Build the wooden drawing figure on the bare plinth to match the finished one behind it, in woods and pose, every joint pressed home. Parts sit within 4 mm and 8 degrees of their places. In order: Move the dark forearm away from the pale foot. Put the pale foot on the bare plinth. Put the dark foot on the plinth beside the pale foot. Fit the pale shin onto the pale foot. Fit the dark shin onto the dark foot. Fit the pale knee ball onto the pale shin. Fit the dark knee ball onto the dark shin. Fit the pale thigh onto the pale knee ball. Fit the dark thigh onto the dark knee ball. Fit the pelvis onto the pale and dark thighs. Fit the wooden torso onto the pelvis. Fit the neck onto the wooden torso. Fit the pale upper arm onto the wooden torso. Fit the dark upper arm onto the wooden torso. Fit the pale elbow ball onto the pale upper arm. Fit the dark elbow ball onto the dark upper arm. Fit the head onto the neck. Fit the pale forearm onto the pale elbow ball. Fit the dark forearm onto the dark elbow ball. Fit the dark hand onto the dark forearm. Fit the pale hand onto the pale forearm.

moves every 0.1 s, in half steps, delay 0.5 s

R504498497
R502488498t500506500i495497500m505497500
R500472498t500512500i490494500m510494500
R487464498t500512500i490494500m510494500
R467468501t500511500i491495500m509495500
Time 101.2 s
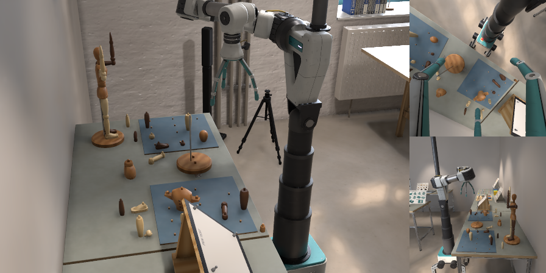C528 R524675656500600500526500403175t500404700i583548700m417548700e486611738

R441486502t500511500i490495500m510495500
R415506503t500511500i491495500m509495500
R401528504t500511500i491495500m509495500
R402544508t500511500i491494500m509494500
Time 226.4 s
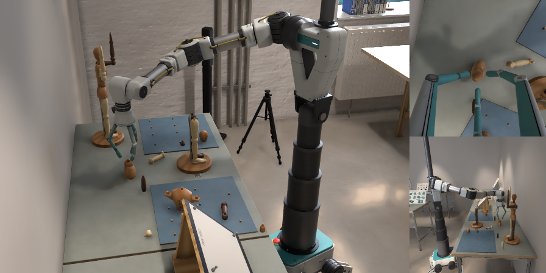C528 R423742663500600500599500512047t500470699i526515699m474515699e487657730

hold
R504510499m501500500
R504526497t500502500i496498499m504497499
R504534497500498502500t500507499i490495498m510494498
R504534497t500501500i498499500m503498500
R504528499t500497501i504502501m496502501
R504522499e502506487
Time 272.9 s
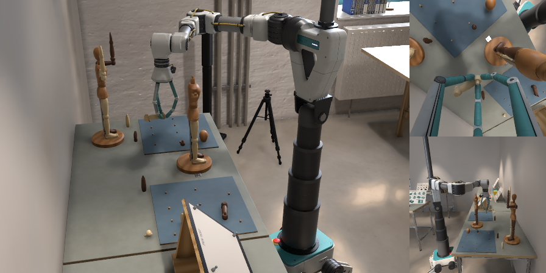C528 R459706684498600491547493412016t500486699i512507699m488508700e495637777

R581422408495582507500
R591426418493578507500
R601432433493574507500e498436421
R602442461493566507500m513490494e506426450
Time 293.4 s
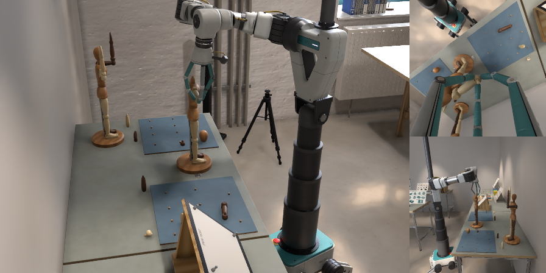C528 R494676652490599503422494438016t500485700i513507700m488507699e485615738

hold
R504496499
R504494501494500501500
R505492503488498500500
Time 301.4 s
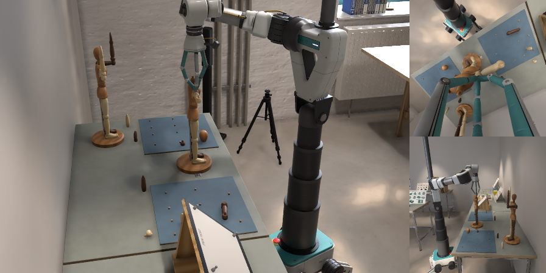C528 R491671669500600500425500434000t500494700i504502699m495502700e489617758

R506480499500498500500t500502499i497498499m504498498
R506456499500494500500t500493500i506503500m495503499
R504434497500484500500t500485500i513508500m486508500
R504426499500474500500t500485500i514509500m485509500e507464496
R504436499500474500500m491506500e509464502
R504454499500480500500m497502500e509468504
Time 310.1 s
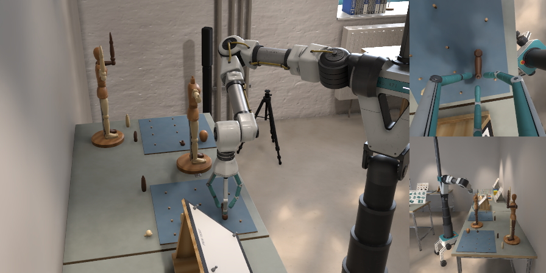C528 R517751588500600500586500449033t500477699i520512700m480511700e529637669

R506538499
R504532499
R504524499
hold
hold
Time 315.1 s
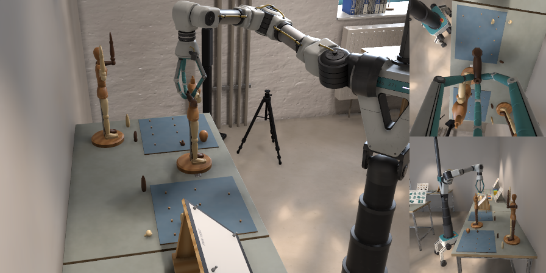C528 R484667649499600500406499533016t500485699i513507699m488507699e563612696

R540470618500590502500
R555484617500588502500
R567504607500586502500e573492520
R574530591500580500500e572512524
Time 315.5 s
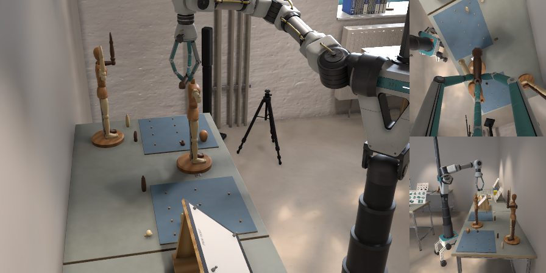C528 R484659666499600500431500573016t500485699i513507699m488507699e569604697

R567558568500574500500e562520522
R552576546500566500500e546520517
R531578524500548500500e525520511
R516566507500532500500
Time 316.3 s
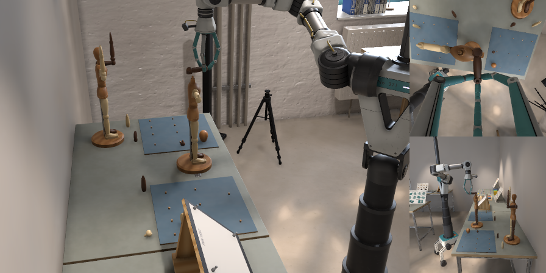C528 R502665698499600500521500598016t500485699i513507699m488507699e594600703

hold
hold
Rm506495498
R499496494
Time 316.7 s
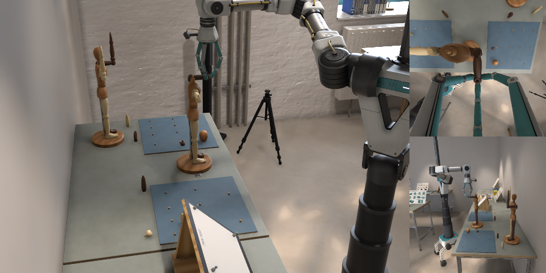C528 R503672699499600500531500595016t500485699i513507699m488507699e597602704

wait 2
R501498494
hold
R501498496
hold
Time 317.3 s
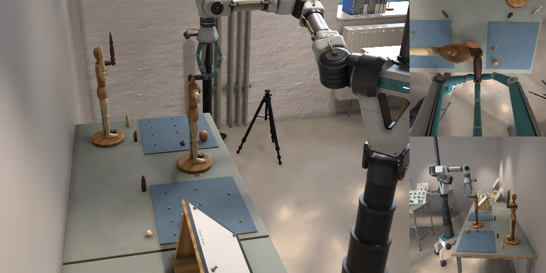C528 R503672699499600500531500595016t500485699i513507699m487507699e597602704

R499498496499502496500i491492497m507496498
R499500494496502493500
R497502495496502491500
R497504495498502492500
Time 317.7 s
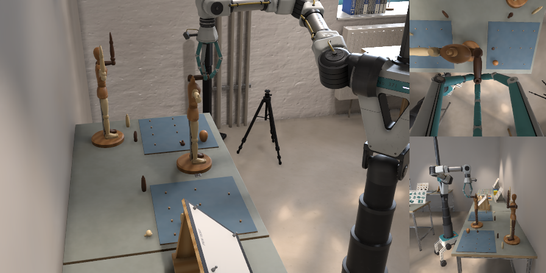C528 R502672699499600500531500595016t500485699i513507699m487507699e597602704

R499504496
R502504498
R502504498
R502504498
R501506496500500502500
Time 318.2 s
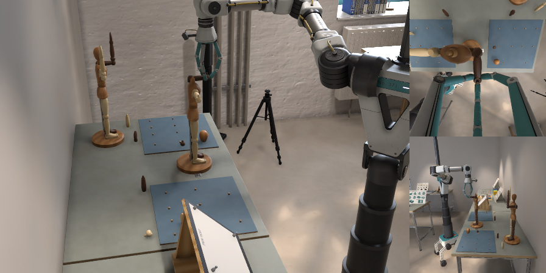C528 R502672698503600498532501595016t500485699i513507700m487507699e593602703

R503506495499500504500
R504506497499500506500
R504506497499500506500
R504506497
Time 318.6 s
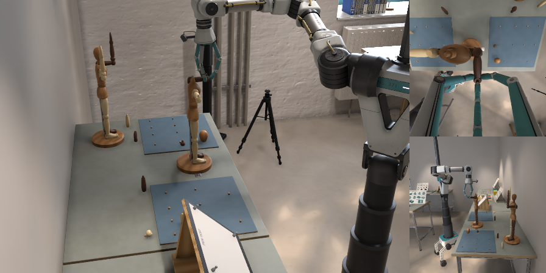C528 R502673698504600498532500595016t500485699i513507700m487507699e593602703

hold
hold
hold
Rt500506498i493493497m505497498
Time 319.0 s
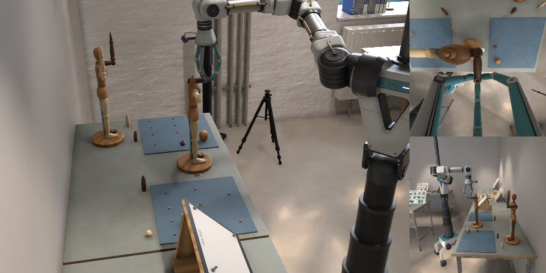C528 R502675698503600498532501595016t500485699i513507700m487507699e594603704

Rt500502499i498498499m502499499
Rt500499500i501500500m499500500
Rt500499500i501501500m499501500
Rt500498500i501501500m498501500
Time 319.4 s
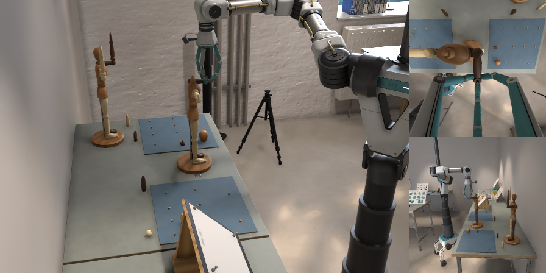C528 R502676698501600498532502595017t500484699i513507700m487507699e595603704

Rt500498500i502501500m498501500
Rt500495500i506503500m494503500
Rt500495500i506503500m494504500
hold
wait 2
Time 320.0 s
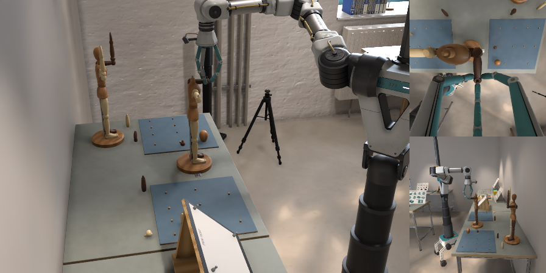C528 R502676698501600498532502595021t500483699i515508700m486508699e595603704

hold
R501496496
hold
R501494496
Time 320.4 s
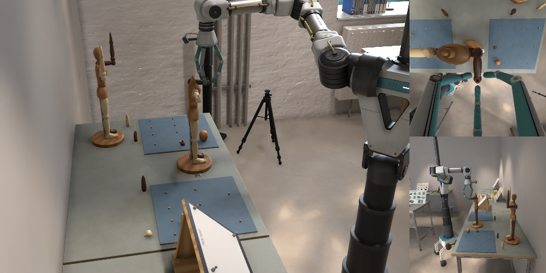C528 R502676698501600498532502595034t500477699i520511700m480512699e595603704

R501478496
R499458496
R493444495
R482440491500500502500
R461452488
R443466483502500502500
R430488479
R427504480
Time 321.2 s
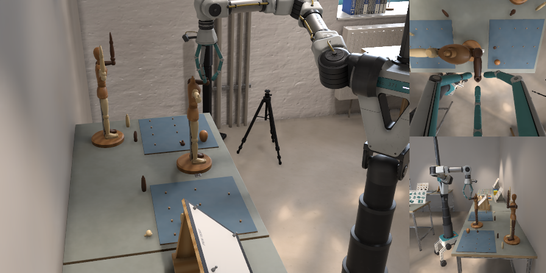C528 R502672698501600498532502595034t500477699i521511700m479512700e595601703

R441516483
R461522488502500502500
R482516493
hold
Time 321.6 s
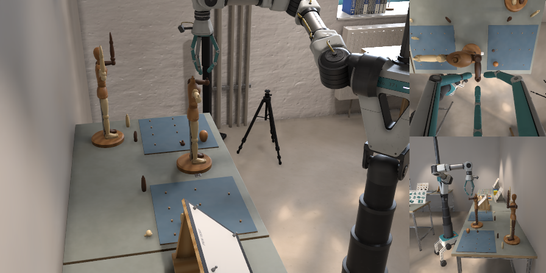C528 R497665697500600498532502595034t500477699i521511700m479512700e590599702

hold
hold
hold
hold
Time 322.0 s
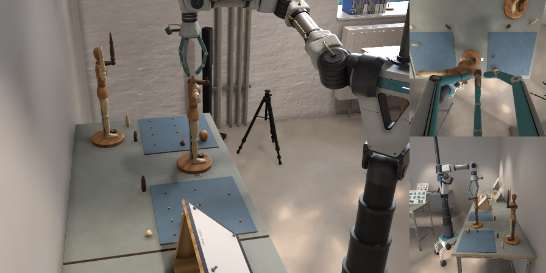C528 R485668695500600499532501595034t500477699i521511700m479512700e579601699

hold
hold
hold
R504498497t500504501i495497500m504498500
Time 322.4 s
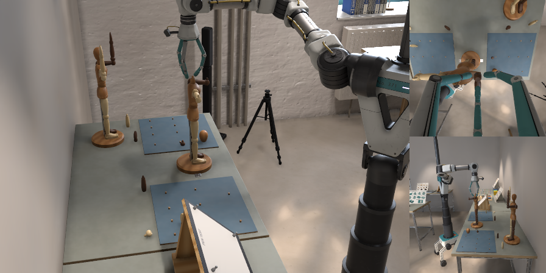C528 R485668695500600500532500595034t500477699i521511700m479512700e579601699

R502500498
R502502498t500505500i495497500m504498500
R502502498t500506500i495497500m504497500e486514501
R502502498t500506500i495497500m504497500
R502502498t500505500i495497500m504497500
R502502498t500506500i495497500m504498500
R502502498t500506500i495497500m504498500
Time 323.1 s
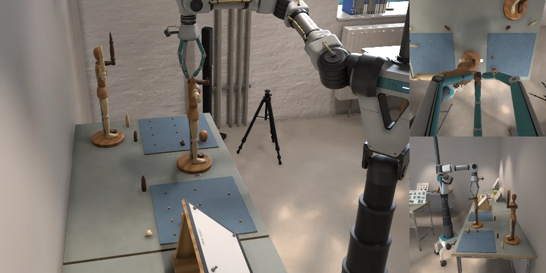C528 R485668695500600500532500595026t500480700i516509700m483510699e579601699

R502502498t500506500i495497500m504498500
Rt500506500i495497500m504498500
R504502497i496498500m504498500
R504506497m504498500
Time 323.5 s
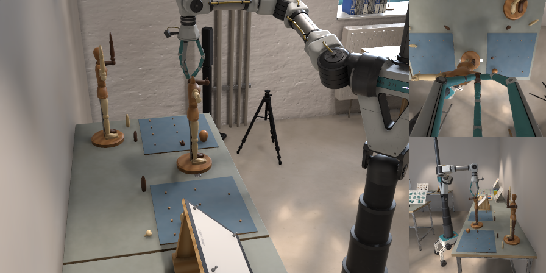C528 R485669695500600500532500595011t500489700i510505700m488507699e579602700

R502508498i497498499m505497500
R502508498t500504499i495497498m503498499
R502510498t500514494i483490491m514492493
R502514498500500498500t500522490i473484486m523487488
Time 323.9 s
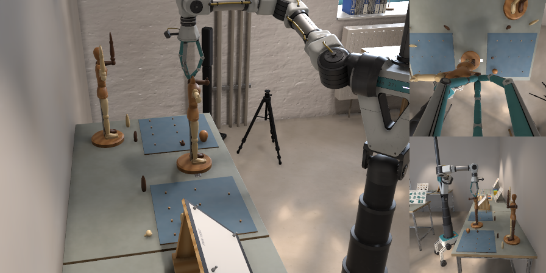C528 R485670695500600500532500595001t500495700i505503701m492504700e579602700

R502498498500500500500t500523490i472483485m524486488
Rt500516493i479486490m517490492
Rt500511496i487490494m510494496
Rt500509497i489492495m508495497
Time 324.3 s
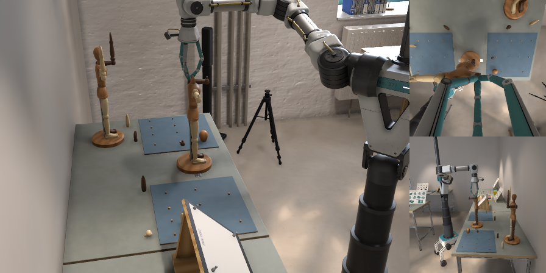C528 R485671695499600500532500595000t500495701i505503701m495503699e579602700

Rm508495497
hold
R502496498t500509497
R501482496500500498500t500505497i493495496m505497497
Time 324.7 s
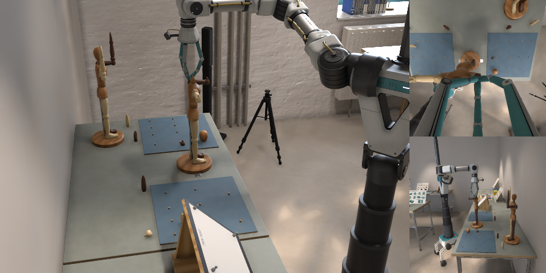C528 R485671695499600500532500595000t500496699i504504700m495503699e579602700

R497464495t500496499i502500498m497501499
R481460486500498498500t500488499i510505499m492505500
R458468474502496500500t500489500m492505501
R435488462502494500500
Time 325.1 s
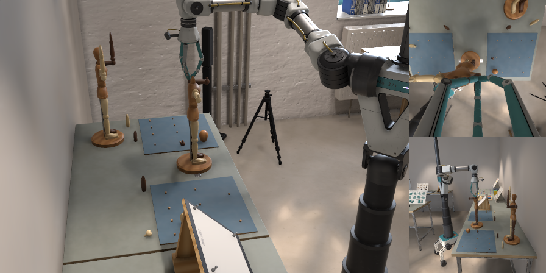C528 R485671695499600500532501595000t500496700i504504700m495503699e579602700

R419506455502494500500
R427524460500494498500
R447532470
R472526481
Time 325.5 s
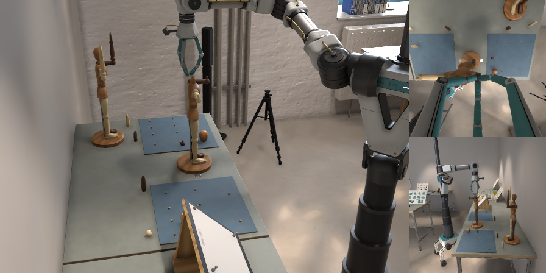C528 R482666694500600500531500595015t500485699i512507699m488507699e575601698

hold
hold
hold
hold
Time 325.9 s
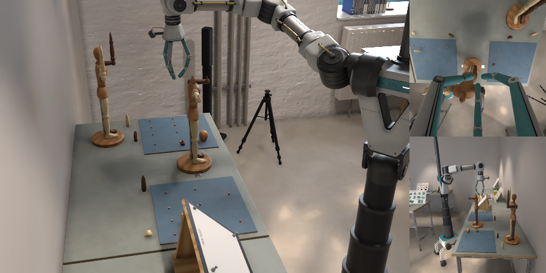C528 R470668688502600500528500596019t500484699i514509699m486508699e564603694

hold
B503501504
B513503517
B526506534
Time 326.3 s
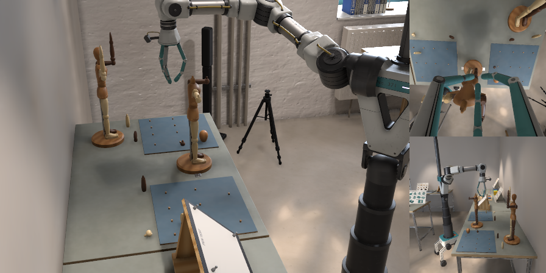C528 R468671686502600500528500596019t500484699i514509699m486508699e560605692

B535508546
B537509548
B530508539
R509494506500500502500 B518504523
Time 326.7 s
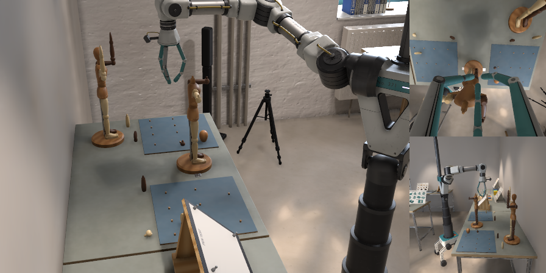C528 R465671682501600499526501597019t500484699i514509699m486508699e557605688

B511500513
B518496520
B531493534
B541491544
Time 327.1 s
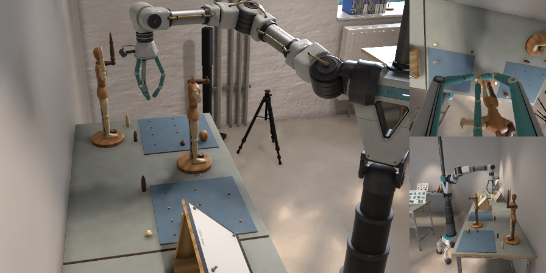C528 R449671644502600500514500599020t500484699i514509699m486508699e542605667

R490504482 B543491546
B536493539
B523496525
hold
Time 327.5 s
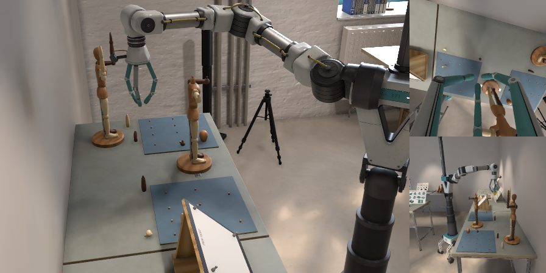C528 R443670627500600499508501600020t500484699i514509699m486508699e533605653

hold
hold
hold
hold
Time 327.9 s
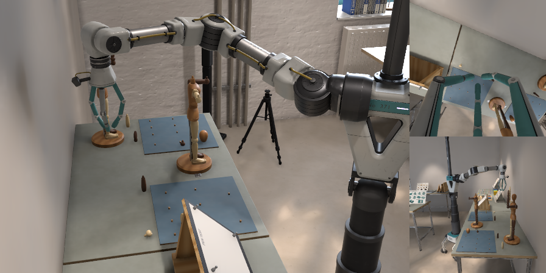C528 R423672585502600501495499600020t500484699i514509699m486508699e511605624

hold
hold
R502498502
hold
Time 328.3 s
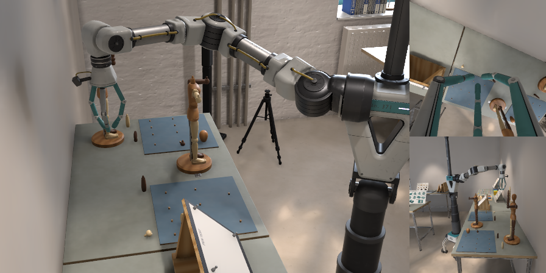C528 R425670584501600500494500600020t500484699i514509699m486508699e510604621

hold
R506488499
R506484499
R509500496502500498500
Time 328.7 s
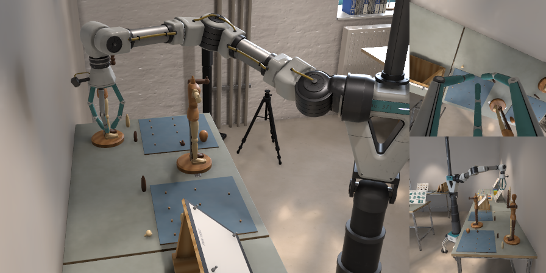C528 R424671584501600500494500600020t500484699i514509699m486508699e509605621

R515528493503498495500
R522564487504496489500
R525590483505494485500
R529608480507492482500
R532618479508492478500
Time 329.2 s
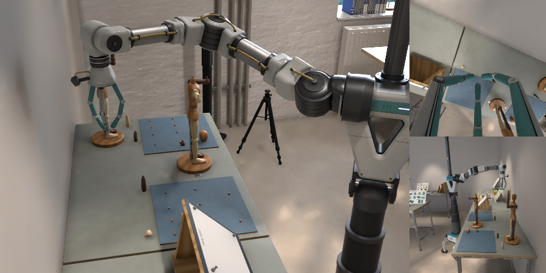C528 R424670584501600500494500600020t500484699i514509699m486508699e510604621

R534620479509492476500
R536622478509490476500
R536622476509490476500
R536622476509490474500
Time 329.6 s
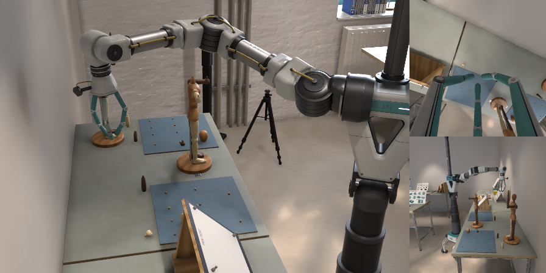C528 R428681582508600503492498600020t500484699i514509699m486508699e507607619

R538622476509490474500
R540622476509490474500
R542622475507492474500
R544620475507492476500
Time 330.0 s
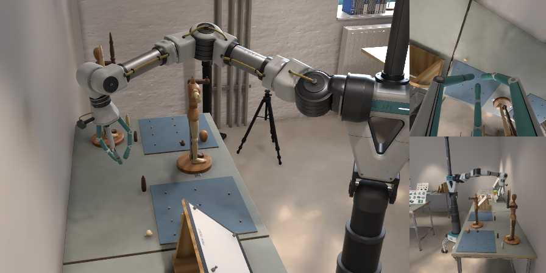C528 R433699579520598508487495599020t500484699i514509699m486508699e502611614

R544614475506492478500
R542606477504492481500
R537588482503494485500
R530568486502496489500
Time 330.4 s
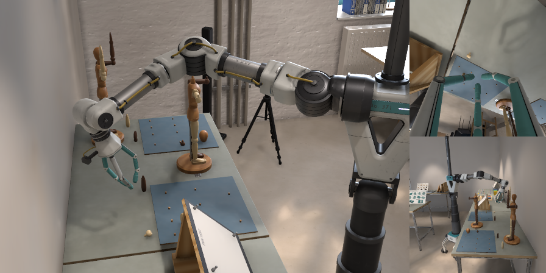C528 R441723575536592515479492597020t500484699i514509699m486508699e493623601

R519540492503498493500
hold
R506502501500500500500
hold
